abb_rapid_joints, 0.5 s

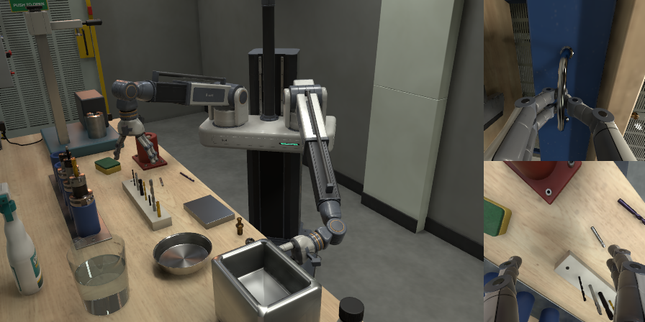R joints 22 105 137 0 -105 -112, 552 -372 998, 0 0 -100, 0 100 0, 126, tips 0 -75 146, 12 74 147, -12 74 147. L joints 16 66 242 94 -62 66, 800 158 802, 68 -72 -13, 8 -10 99, 0, tips 0 1 143, 12 -4 145, -12 -4 145. Torso joints 591. Camera 1742 345 1563, -88 -24 -41, -25 97 -3
T_ROB_R: MoveAbsJ [21.9,104.8,137.5,0.0,-104.9,-111.9], vmax, fine, tool0;
T_ROB_R: g_MoveTo 126.1;
T_ROB_R: Set_thumb [0.0,-74.9,145.6];
T_ROB_R: Set_index [11.5,73.6,146.8];
T_ROB_R: Set_middle [-11.5,73.6,146.8];
T_ROB_L: MoveAbsJ [15.9,66.3,242.3,94.3,-62.1,66.4], vmax, fine, tool0;
T_ROB_L: g_MoveTo 0.0;
T_ROB_L: Set_thumb [0.0,0.9,143.0];
T_ROB_L: Set_index [11.5,-3.6,145.0];
T_ROB_L: Set_middle [-11.5,-3.9,145.1];
Set_torso [591.2];

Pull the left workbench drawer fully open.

T_ROB_R: MoveAbsJ [21.9,104.8,138.2,0.0,-104.9,-111.9], vmax, fine, tool0;
T_ROB_L: MoveAbsJ [25.9,65.4,200.6,87.8,-71.0,66.7], vmax, fine, tool0;
T_ROB_L: Set_thumb [0.0,-24.5,124.4];
T_ROB_L: Set_index [11.5,17.7,132.2];
T_ROB_L: Set_middle [-11.5,17.6,132.2];
